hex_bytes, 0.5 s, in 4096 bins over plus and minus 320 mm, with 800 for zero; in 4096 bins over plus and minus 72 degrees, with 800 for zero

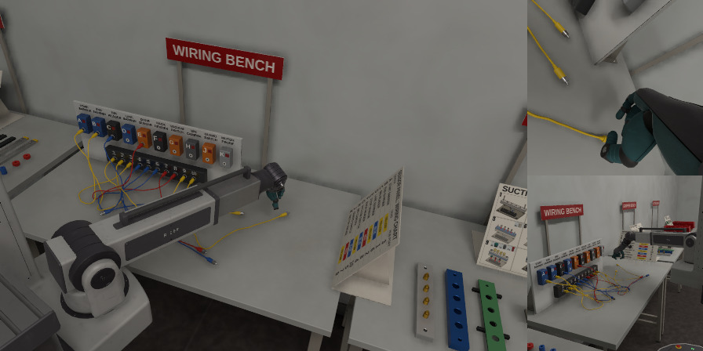R 101 977 1177, 27 96 -3, -18 8 98, 10, tips 18 28 104, 18 68 106, 6 36 87, -9 31 78, -19 32 70. Base. Camera 1047, 4 58 81, 100 -6 0

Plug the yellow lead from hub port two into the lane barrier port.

9278087969329ADC39E46800800800800800800800800800800800800800800800800800800
